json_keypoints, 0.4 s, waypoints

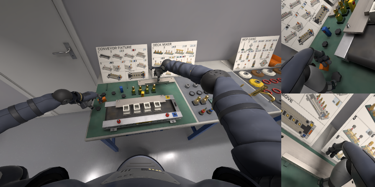R 764 -143 58, 0 0 -100, 99 14 0, 66, tips 15 6 124, 24 87 126, 6 87 125, -10 40 66, -22 39 59. L 477 296 67, 0 0 -100, -89 46 0, 44, tips 15 -17 124, 24 -76 125, 6 -76 125, -10 -40 66, -22 -39 59. Base. Head 0 50. Camera 127 1 602, 64 0 -77, 0 -100 0
{"right": {"points": [764.5, -142.5, 177.9, 721.6, -148.8, 58.0, 806.9, -136.5, 57.8], "thumb": [15.2, 6.1, 124.0], "index": [23.6, 87.3, 125.6], "middle": [6.1, 87.3, 125.2], "ring": [-9.8, 40.2, 66.1], "little": [-21.6, 38.8, 59.5]}, "left": {"points": [476.7, 296.2, 187.3, 448.4, 311.2, 67.3, 505.1, 281.7, 67.3], "thumb": [14.7, -17.2, 124.3], "index": [23.5, -75.9, 125.2], "middle": [6.1, -76.2, 125.4], "ring": [-10.1, -40.3, 65.9], "little": [-21.6, -39.3, 59.4]}, "base": [0.0, 0.0, 0.000], "head": [0.000, 0.874]}

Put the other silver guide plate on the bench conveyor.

{"right": {"points": [764.7, -142.7, 177.7, 721.7, -149.3, 57.9, 807.2, -136.8, 57.6], "thumb": [15.2, 6.0, 124.0], "index": [23.6, 87.4, 125.6], "middle": [6.0, 87.4, 125.2], "ring": [-9.9, 40.3, 65.2], "little": [-20.5, 38.8, 59.5]}, "left": {"points": [476.2, 304.5, 167.7, 448.1, 320.0, 47.7, 504.4, 289.5, 47.7], "thumb": [14.7, -17.8, 124.6], "index": [23.5, -76.0, 125.2], "middle": [6.1, -76.3, 125.4], "ring": [-10.2, -40.6, 65.8], "little": [-21.4, -39.3, 59.5]}}
